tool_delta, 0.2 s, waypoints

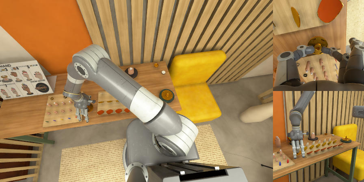R -385 926 345, 0 100 0, -15 0 -99, 20, tips 0 -25 159, 30 104 172, 0 18 161, -30 104 172. Base. Head -6 62. Camera 988, 0 88 47, 100 0 0

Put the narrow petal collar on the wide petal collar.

R519471463500500506485t500511494i500495502m500483491r500496502
